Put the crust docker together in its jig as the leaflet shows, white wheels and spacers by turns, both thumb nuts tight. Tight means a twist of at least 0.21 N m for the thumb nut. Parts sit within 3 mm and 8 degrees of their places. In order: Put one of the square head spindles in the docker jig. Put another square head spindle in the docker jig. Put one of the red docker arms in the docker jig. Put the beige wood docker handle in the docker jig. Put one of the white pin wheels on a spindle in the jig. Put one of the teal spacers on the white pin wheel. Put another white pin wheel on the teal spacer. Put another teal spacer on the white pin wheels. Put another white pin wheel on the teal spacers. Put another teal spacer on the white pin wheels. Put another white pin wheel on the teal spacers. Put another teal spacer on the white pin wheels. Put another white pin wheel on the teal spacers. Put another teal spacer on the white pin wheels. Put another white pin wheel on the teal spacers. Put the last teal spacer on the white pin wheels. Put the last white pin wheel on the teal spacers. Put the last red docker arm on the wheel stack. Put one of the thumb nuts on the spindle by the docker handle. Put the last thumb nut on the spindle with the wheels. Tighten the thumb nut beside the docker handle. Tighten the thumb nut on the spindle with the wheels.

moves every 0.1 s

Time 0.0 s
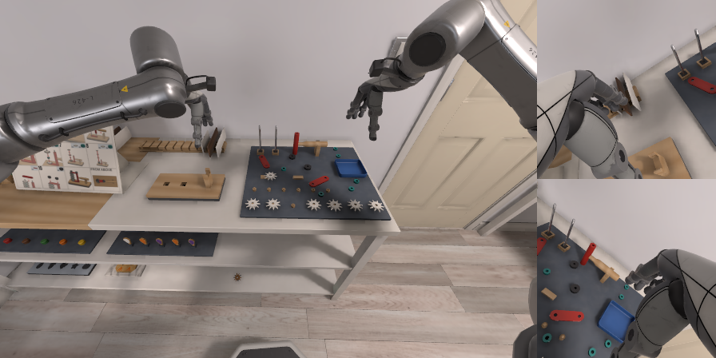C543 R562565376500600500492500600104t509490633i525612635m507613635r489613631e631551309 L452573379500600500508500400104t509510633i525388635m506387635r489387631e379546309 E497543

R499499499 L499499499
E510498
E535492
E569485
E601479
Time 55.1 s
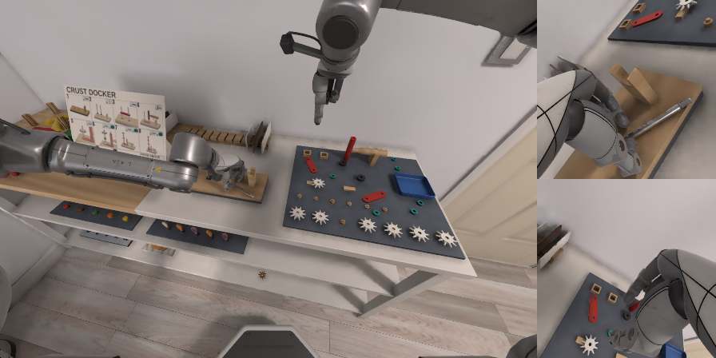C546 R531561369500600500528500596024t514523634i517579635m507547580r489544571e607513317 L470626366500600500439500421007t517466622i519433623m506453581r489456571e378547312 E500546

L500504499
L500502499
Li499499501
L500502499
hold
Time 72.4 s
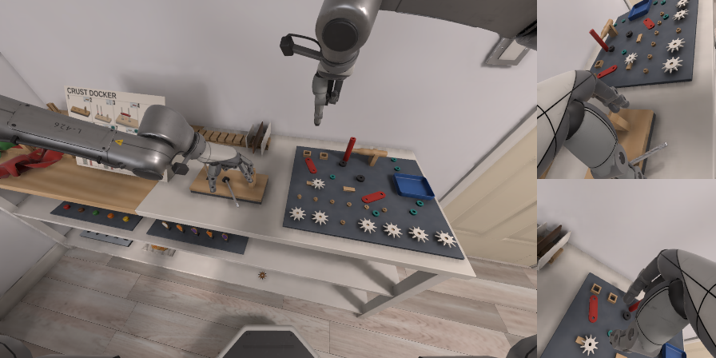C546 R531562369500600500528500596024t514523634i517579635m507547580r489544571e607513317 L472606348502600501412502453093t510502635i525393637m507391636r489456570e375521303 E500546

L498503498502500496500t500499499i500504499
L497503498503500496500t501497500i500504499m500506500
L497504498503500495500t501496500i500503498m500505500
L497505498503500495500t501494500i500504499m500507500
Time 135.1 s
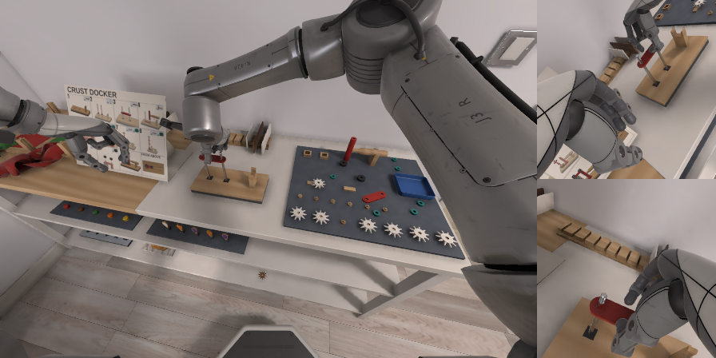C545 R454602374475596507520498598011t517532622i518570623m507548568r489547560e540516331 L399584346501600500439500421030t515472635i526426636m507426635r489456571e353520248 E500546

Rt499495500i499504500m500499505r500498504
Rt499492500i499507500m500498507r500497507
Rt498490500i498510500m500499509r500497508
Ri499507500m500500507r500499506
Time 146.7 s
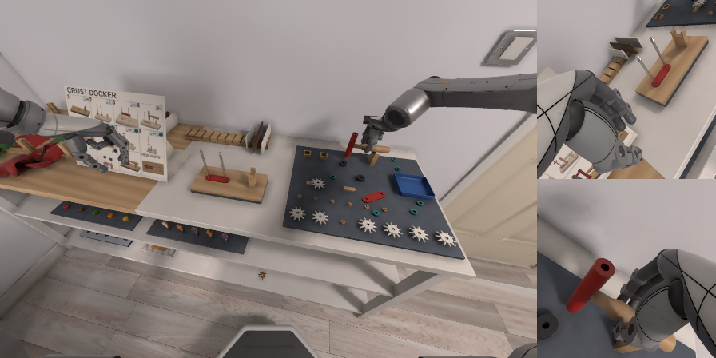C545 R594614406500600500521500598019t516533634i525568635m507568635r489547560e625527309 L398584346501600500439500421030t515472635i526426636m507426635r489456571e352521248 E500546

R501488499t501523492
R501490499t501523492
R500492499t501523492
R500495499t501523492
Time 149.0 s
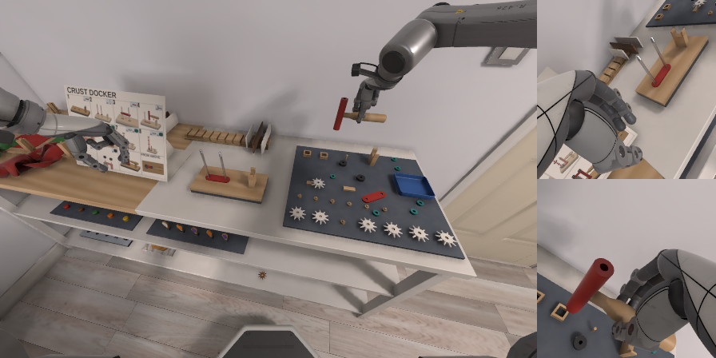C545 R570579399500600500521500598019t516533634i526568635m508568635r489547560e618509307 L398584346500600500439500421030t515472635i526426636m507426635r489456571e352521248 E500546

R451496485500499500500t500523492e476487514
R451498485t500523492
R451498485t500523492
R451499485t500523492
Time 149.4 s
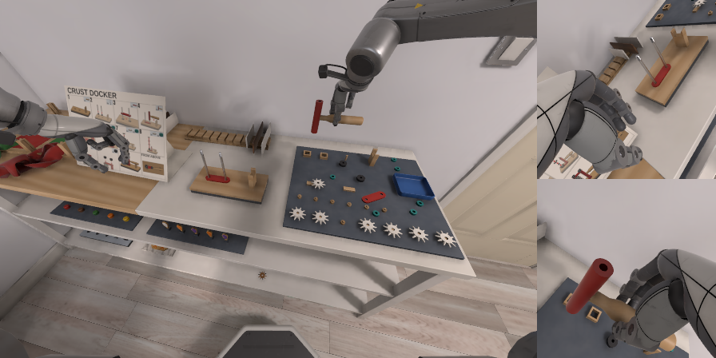C545 R549578393500600501520499598019t516533634i526568635m508568635r489547560e609505312 L398585346501600500439500421030t515472635i526426636m507426635r489456571e352521248 E500546

R450499486t500523492
R450499486t500523492e464492516
R451499485t500523492
R452498485t500523492
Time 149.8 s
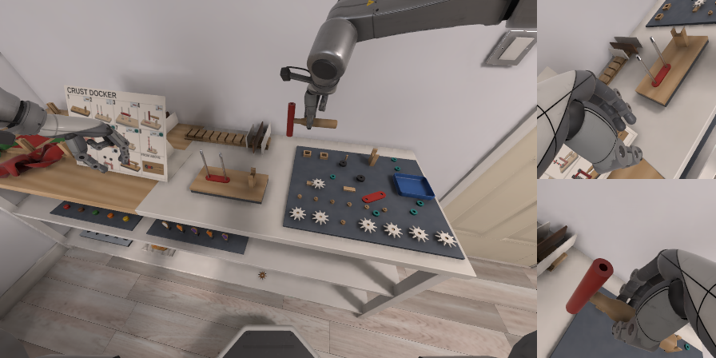C545 R528578387500600500520499598019t516533634i526568635m508568635r489547560e595501318 L398585346500600500439500421030t515472635i526426636m507426635r489456571e352521248 E500546

R452499485t500523492
R452498485500499500500t500523492
R452499485t500523492
R451499485t500523492e456497508
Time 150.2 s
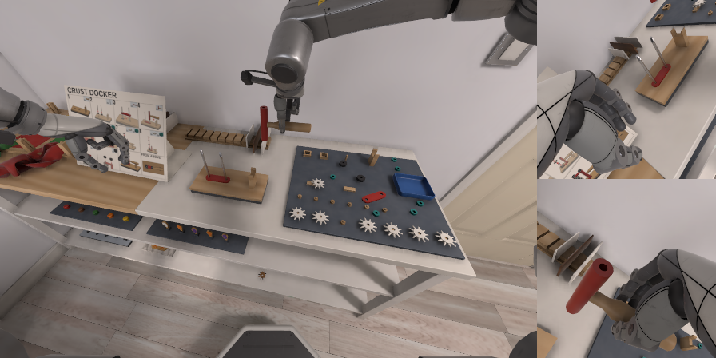C545 R508578381501600500519500598019t516533634i526568635m508568635r489547560e579499322 L399584346500600500439500421030t515472635i526426636m507426635r489456571e352521248 E500546

R453499486t500523492
R456498486501500500500t500523492
R461498487t500523492
R466499488t500523492
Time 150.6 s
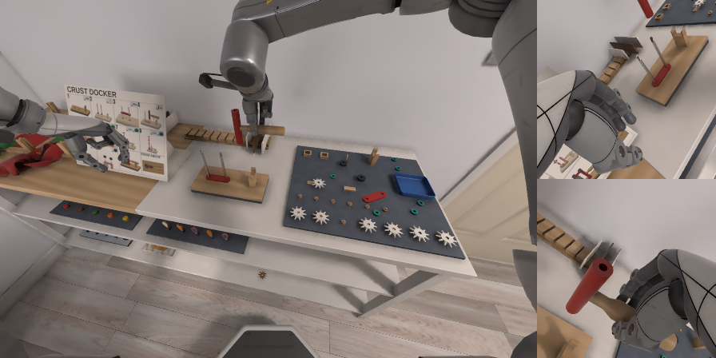C545 R489577375501600501519499598019t516533634i526568635m508568635r489547560e563498324 L399584346501600500439500421030t515472635i526426636m507426635r489456571e353520248 E500546

R470499490t501523492
R474499491t501523492
R479501493t501523492
R486504494t501523492
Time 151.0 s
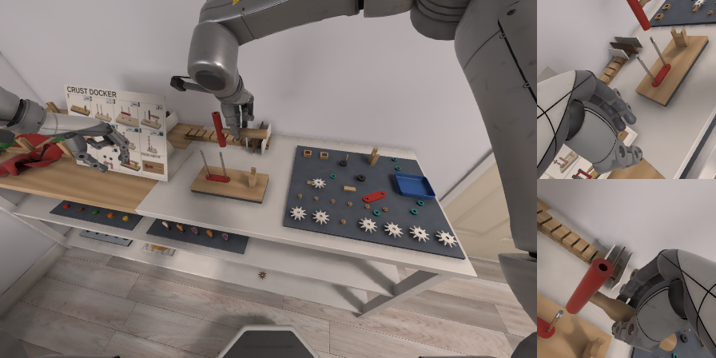C545 R477578372501600501519499598019t516533634i526568635m508568635r489547560e552498324 L399584346500600500439500421030t515472635i526426636m507426635r489456571e353520248 E500546

R493505496t501523492
R498505498t501523492
R501504499t501523492
Rt501523492
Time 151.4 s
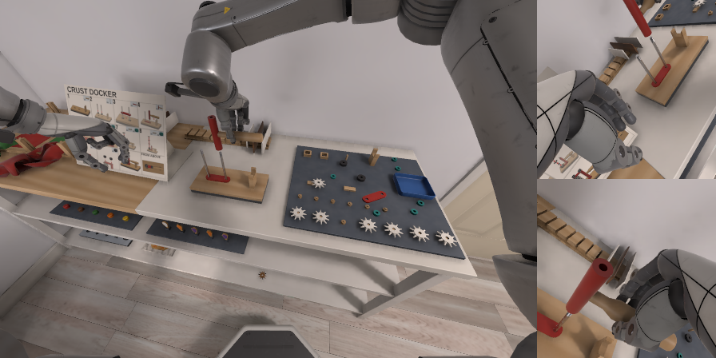C545 R475580371501600501519499598019t516533634i526568635m508568635r489547560e550500325 L399584346501600500439500421030t515472635i526426636m507426635r489456571e353520248 E500546

Rt501523492
Rt501523492
Rt501523492i498489496
Rt501523492
Rt501523492
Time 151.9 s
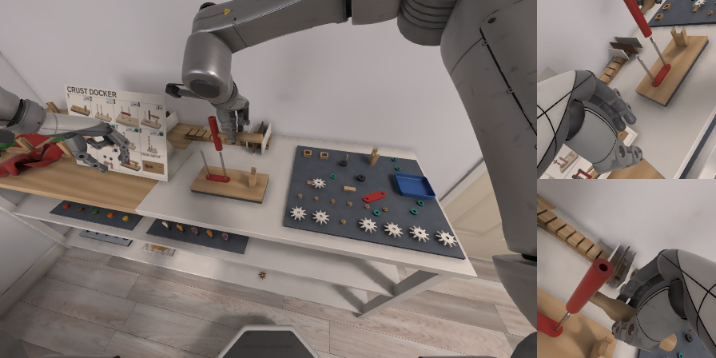C545 R475580371501600501519499598019t516533634i526568635m508568635r489547560e550500325 L399584346501600500439501421030t515472635i526426636m507426635r489456571e353520248 E500546

Rt501523492
R502499499t501523492
Rt501523492
Rt501523492
Rt501523492
Rt501523492
Rt501523492
R501500498t501523492
R502502498t501523492
R502503498501500501500t501523492
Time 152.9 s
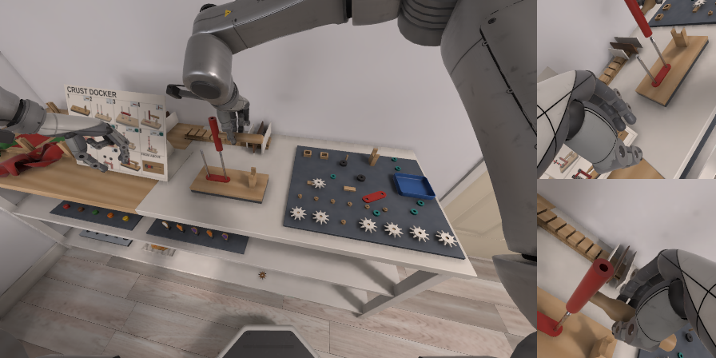C545 R475581371501600501519499598019t516533634i526567635m508568635r489547560e550500325 L399584346501600500439501421030t515472635i526426636m507426635r489456571e353520248 E500546

R502503498t501523492
R502503498t501523492
R502502498500500501500t501523492
Rt501523492
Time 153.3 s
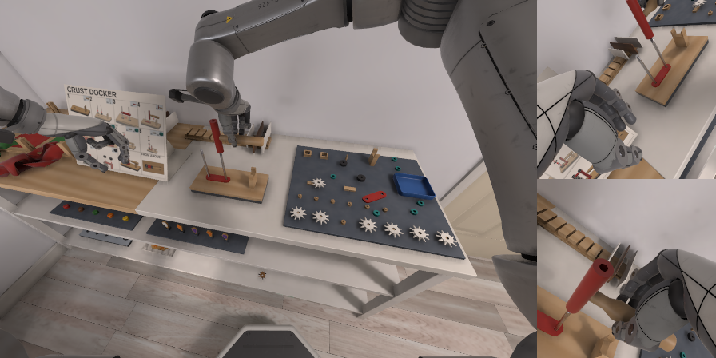C545 R476583371500600502519498598019t516533634i526567635m508568635r489547560e551500325 L399584346501600500439501421030t515472635i526426636m507426635r489456571e353520248 E500546

R501499498t501523492
Rt501523492
Rt501523492
Rt501523492
Rt501523492
R501500499t501523492
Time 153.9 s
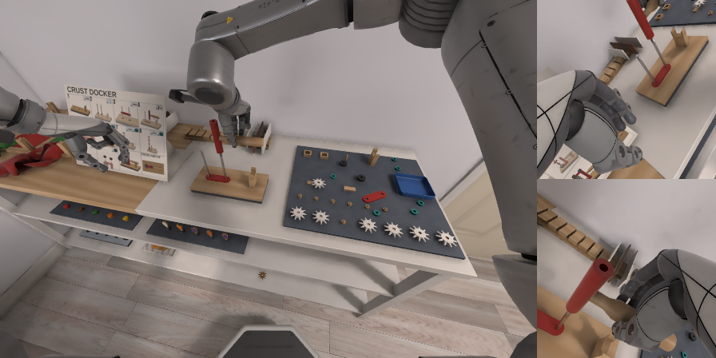C545 R476583371499600502519499598019t516533634i526567635m508568635r489547560e551500325 L399584346501600500439501421030t515472635i526426636m507426635r489456571e353520248 E500546

Rt501523492
R501501499t501523492
R501502499t501523492
R501502499t501523492
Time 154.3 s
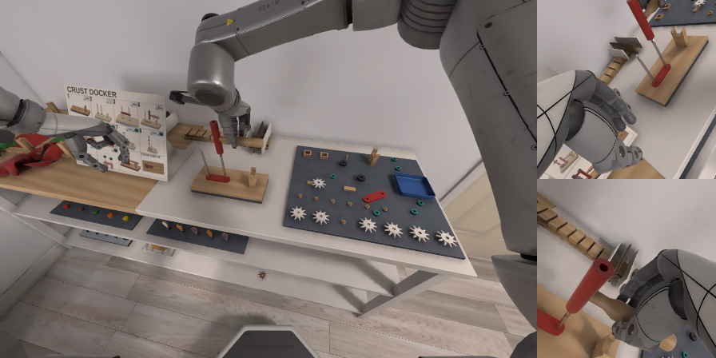C545 R476584371499600502519499598019t516533634i526567635m508568635r489547560e551501325 L399584346501600500439501421030t515472635i526426636m507426635r489456571e353520248 E500546

R501502499t501523492
R501502499t501523492
R501502499t501523492
R501502499t501523492
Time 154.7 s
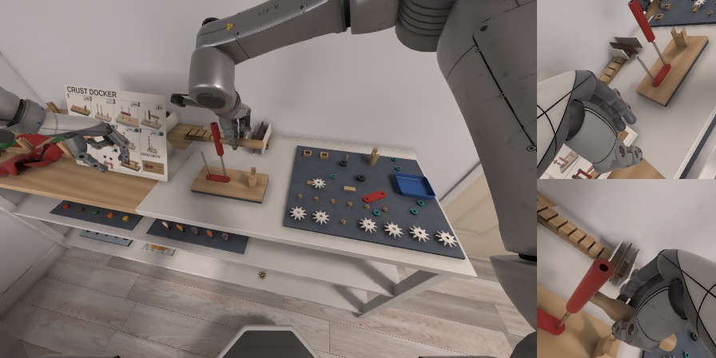C545 R476585371499600502519499598019t516533634i526567635m508568635r489547560e550502326 L399584346501600500439500421030t515472635i526426636m507426635r489456571e353520248 E500546

Rt501523492
R501500498t501523492
Rt501523492
Rt501523492
R501499499t501523492
Rt501523492
R501500499t501523492
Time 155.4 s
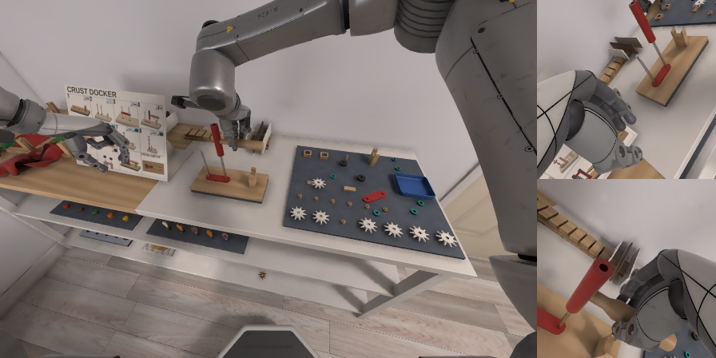C545 R476586371499600502519499598019t516533634i526567635m508568635r489547560e550502326 L399584346501600500439501421030t515472635i526426636m507426635r489456571e353520248 E500546

R501501499t501523492
R501503499t501523492
R501504499t501523492
R501506499t501523492
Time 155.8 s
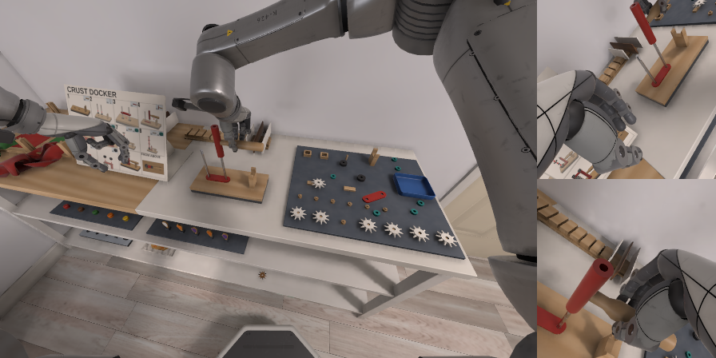C545 R476587371499600502519499598019t516533634i526567635m508568635r489547560e550503326 L399584346501600500439501421030t515472635i526426636m507426635r489456571e353520248 E500546

R501509499t501523492
R502511499t501523492
R502512499t501523492
R501513499t501523492
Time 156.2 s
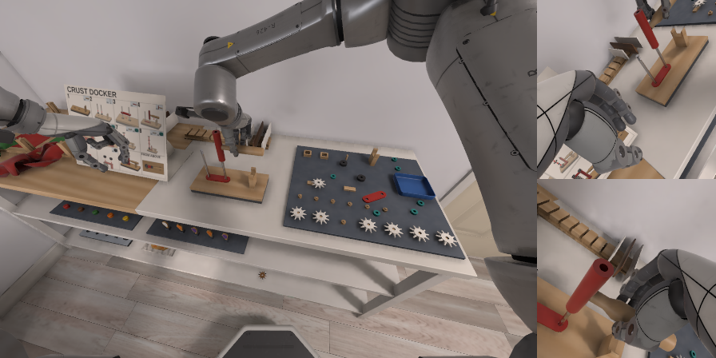C545 R476592371499600502519499598019t516533634i526567635m508568635r489547560e549505327 L399584346501600500439500421030t515472635i526426636m507426635r489456571e353520248 E500546

R501514499t501523492
R501514499t501523492
R501514498t501523492
R501514498t501523492e493507503
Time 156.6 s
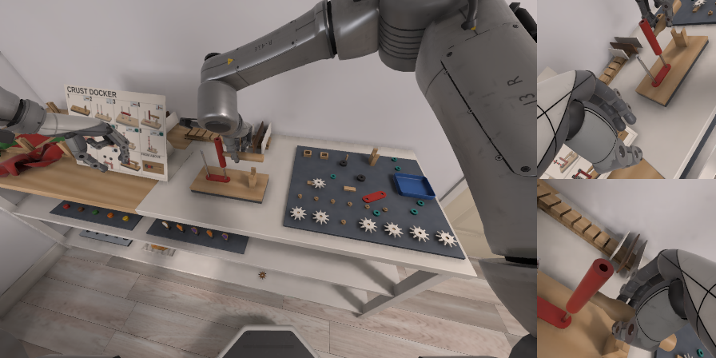C545 R476599371499600502519499598019t516533634i526567635m508568635r489547560e548508329 L399584346501600500439500421030t515472635i526426636m507426635r489456571e353520248 E500546

R501513498t501523492
R501512499t501523492
R501511499t501523492
R501509499t501523492
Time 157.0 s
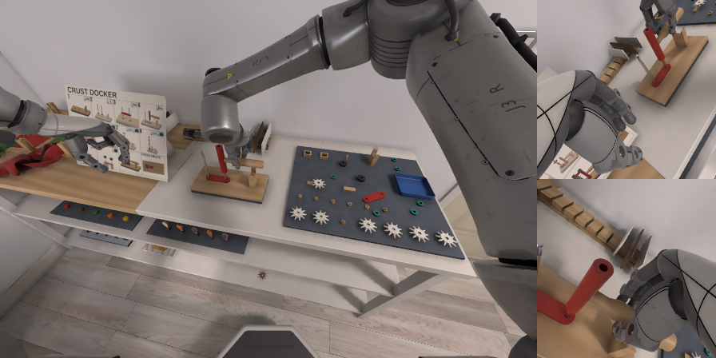C545 R476605371499600502519499598019t516533634i526567635m508568635r489547560e546511330 L399584346501600500439501421030t515472635i526426636m507426635r489456571e353520248 E500546

R501507499t501523492
R501505499t501523492
R502504499t501523492
R502503499t501523492
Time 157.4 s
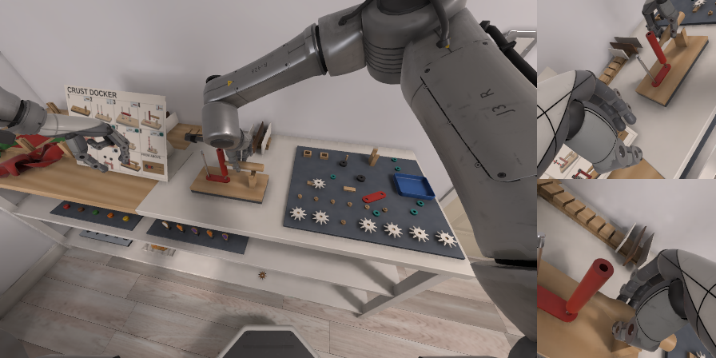C545 R476608371499600502519499598019t516533634i526567635m508568635r489547560e546513330 L399584346501600500439501421030t515472635i526426636m507426635r489456571e353520248 E500546

Rt501523492
Rt501523492
R501499499t501523492
Rt501523492
Rt501523492
Rt501523492
R501499499t501523492
R501500499t501523492
R501501499t501523492
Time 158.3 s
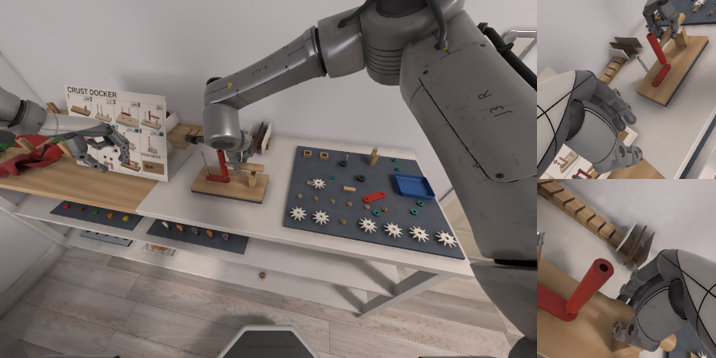C545 R476609371499600502519499598019t516533634i526567635m508568635r489547560e545513331 L399584346501600500439501421030t515472635i526426636m507426635r489456571e353520248 E500546

R501502499t501523492
R501504499t501523492
R501505499t501523492
R501506499t501523492
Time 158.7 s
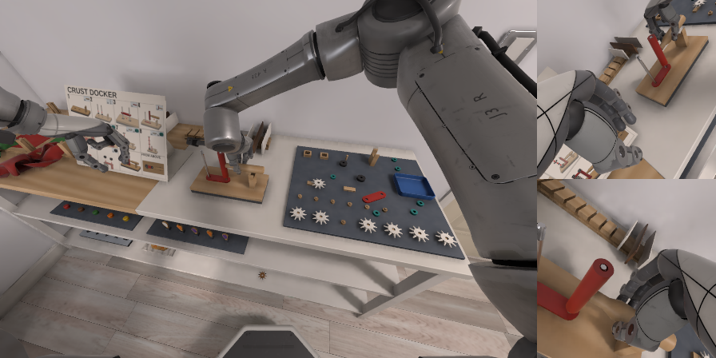C545 R476610371499600502519499598019t516533634i526567635m508568635r489547560e545514331 L399584346501600500439501421030t515472635i526426636m507426635r489456571e353520248 E500546

R501506499t501523492
R501505499t501523492
R501504499t501523492
R501503499t501523492
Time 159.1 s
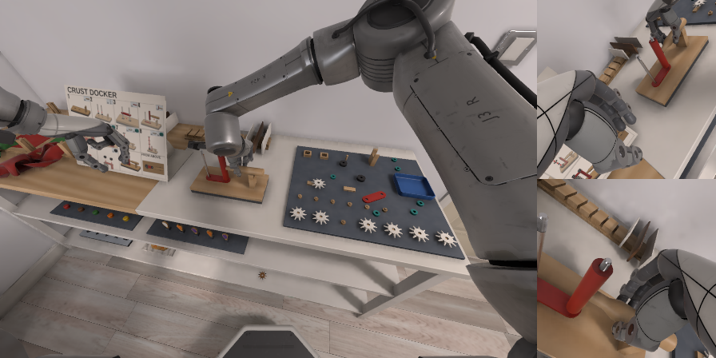C545 R476613371499600501519499598019t516532634i526567635m508568635r489547560e544516331 L399584346501600500439501421030t515472635i526426636m507426635r489456571e353520248 E500546

R501502499t501523492
R501501499t501523492
R501501499t501524492
Rt501524492
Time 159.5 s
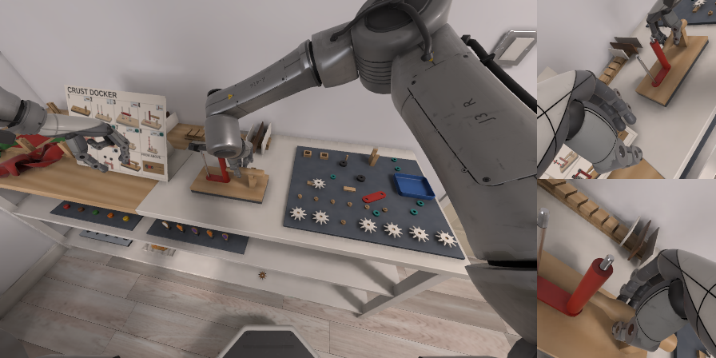C545 R476614371499600502519499598019t516532634i526567635m508567635r489547560e544517332 L399584346501600500439501421030t515472635i526426636m507426635r489456571e353520248 E500546

Rt501524492
Rt501524492
Rt501524492
Rt500518494i499492497m499491496
Rt500506498i500497499m500497499
Rt500499500i500501500m500501500
hold
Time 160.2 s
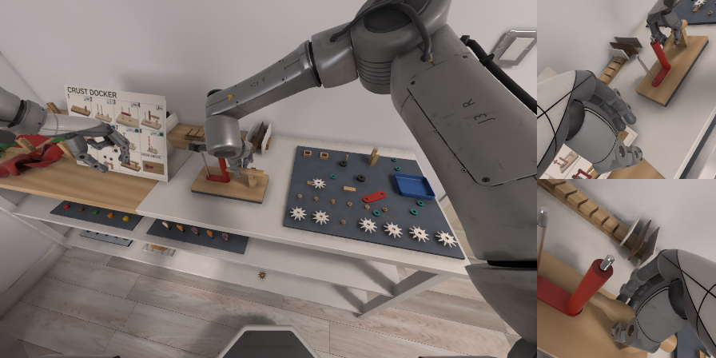C545 R476614371499600502519499598022t515530634i526568635m508569635r489547560e544517332 L399584346501600500439500421030t515472635i526426636m507426635r489456571e353520248 E500546

Ri500501500m500501500
Rt500500499i500501500m500501500
R501499499t500498500i500503500m500503500
Rt499494500i500508500m500508500r500499503
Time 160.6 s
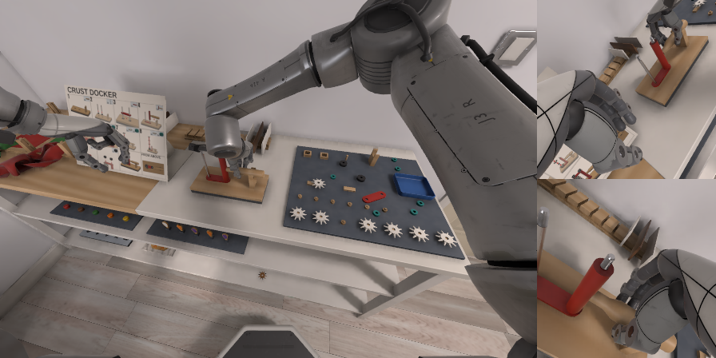C545 R476614371499600502519499598026t515529634i526571635m508571635r489547560e544517332 L399584346501600500439501421030t515472635i526426636m507426635r489456571e353520248 E500546

Rt498490500i500510500m500510499r500499506
Rt499493500m499508499
Rm499504500r500499506
Rr500498505
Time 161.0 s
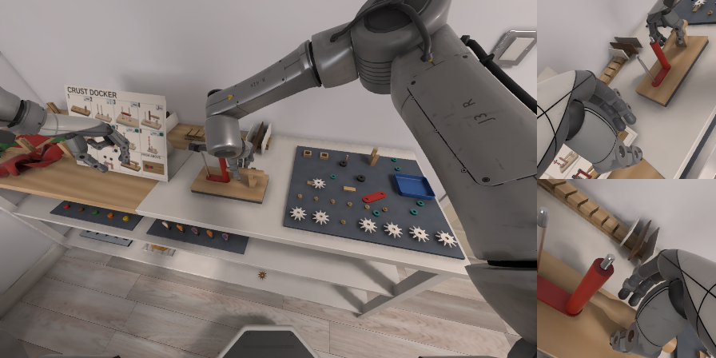C545 R476614371499600502519499598043t514521634i526580635m507580635r489545568e544517332 L399584346501600500439501421030t515472635i526426636m507426635r489456571e353520248 E500546

Rr500498504
hold
Rr500500501
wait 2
R501495499t500498500i499503500m500503500
R501490499m500502500
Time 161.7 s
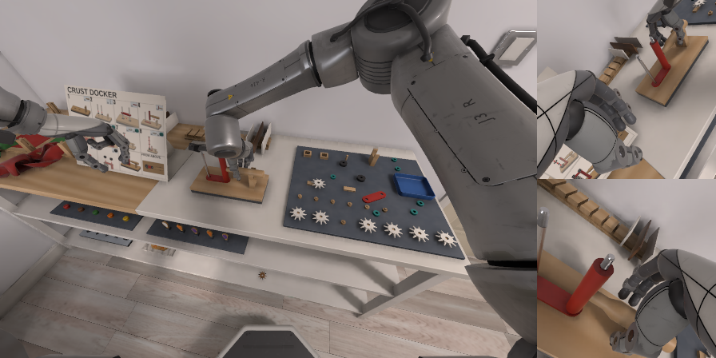C545 R476614371499600502519499598044t514521634i526581635m507581635r489544571e544516332 L399584346501600500439500421030t515472635i526426636m507426635r489456571e353520248 E500546

R501482499t499495500i500505500m500505500
R502476499t500498500i500502500m500501500
R507469495t499496500i500504500m500504500
R514467489t500499500i500501500m500501500
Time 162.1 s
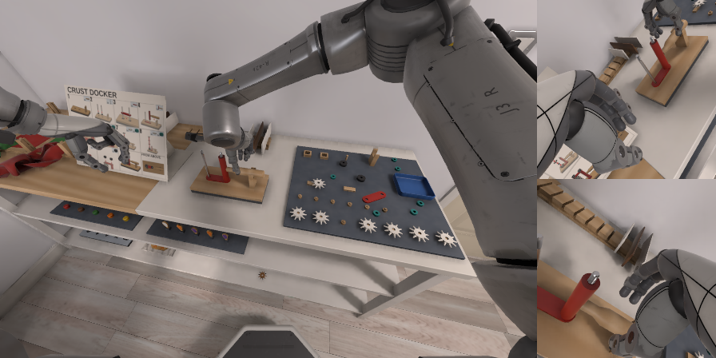C545 R477605370499600502519498598052t513517634i526585635m507585635r489544571e547511330 L399584346501600500439501421030t515472635i526426636m507426635r489456571e353520248 E500546

R526477481t499495500i500504500m500505500
R537491474t500499500i500501500m500501500
R542500471t499496500i500504500m500504500
R543502471499500499500t500499500i500501500m500501500e530487492
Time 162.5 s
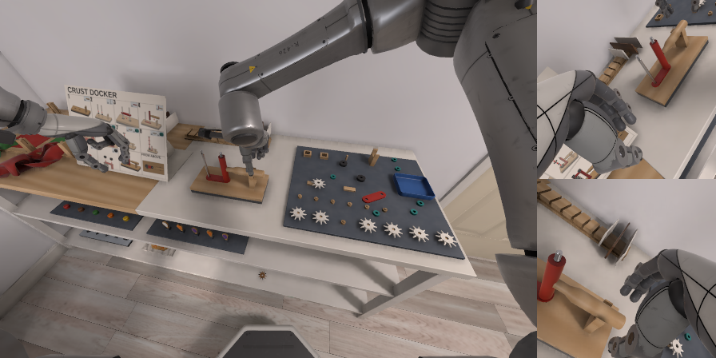C545 R490599361499600502519498598058t513514634i526588635m507588635r489544571e560503327 L399584346501600500439501421030t515472635i526426636m507426635r489456571e353521248 E500546

R544503471t499496500i500504500m500504500
R545503471t499495500i500505500m500505500
R545503470498500499500m500504500
R544504471
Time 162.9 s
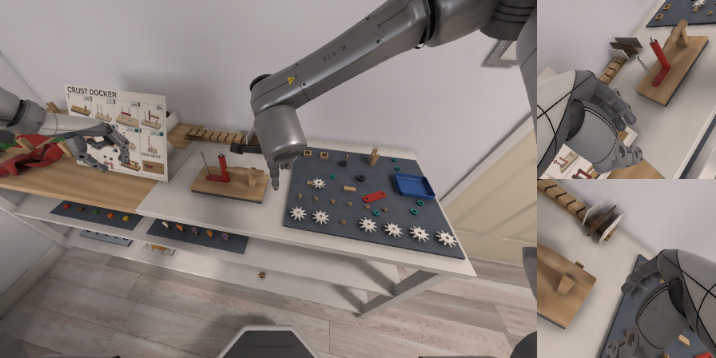C545 R508600350499600502519499598068t512509634i526593635m507593635r489544571e574498323 L399584346501600500439501421030t515472635i526426636m507426635r489456571e353521248 E500546

R540512473
R535521476
R524528483e506514507
R514531490
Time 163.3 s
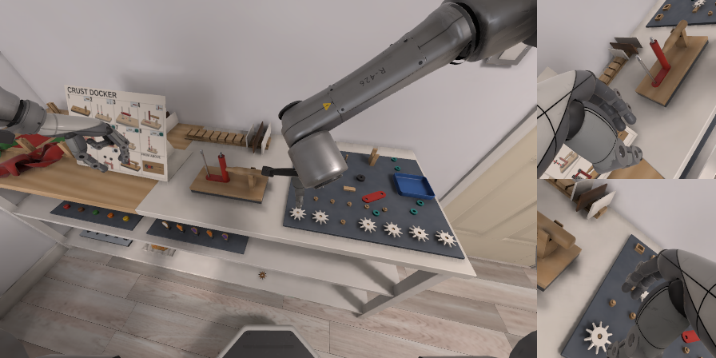C545 R522608341499600501519499598069t512508634i526594635m507593635r489544571e582501322 L399584346501600500439501421030t515472635i526426636m507426635r489456571e352521248 E500546

R506528495
R502522497
R501514498
R501509498
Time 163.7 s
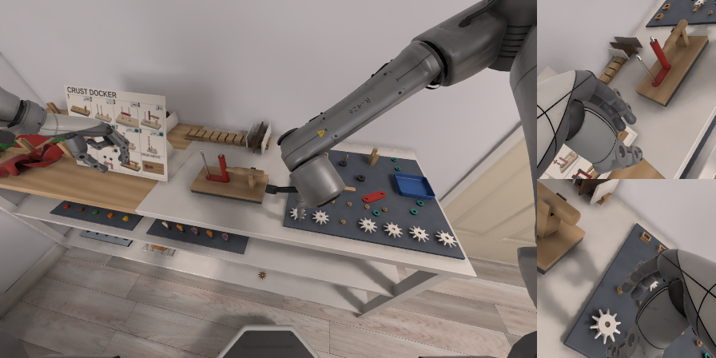C545 R523618339500600500519500598069t512508634i526594635m507593635r489544571e580508327 L399584346501600500439500421030t515472635i526426636m507426635r489456571e352521248 E500546

hold
hold
hold
Ri500501501m500499500
Rt499496501i498506502m499489498
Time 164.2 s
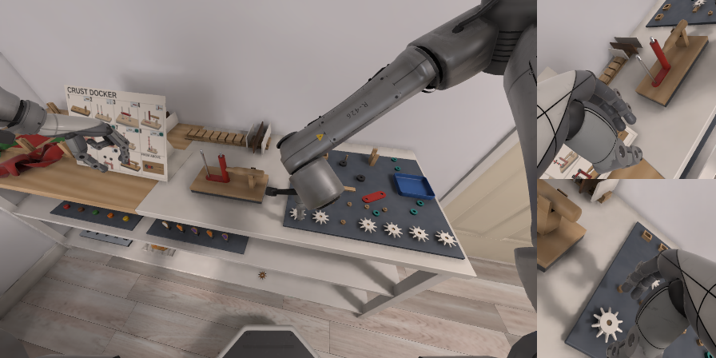C545 R523619339500600500519500598070t512508634i526595636m507593635r489544571e580509327 L399584346501600500439501421030t515472635i526426636m507426635r489456571e352521248 E500546

Rt498489501i494512501m498464478
Rt497485500i493515499m499457458
Rt498486498i493511497m501468454
Ri496506498
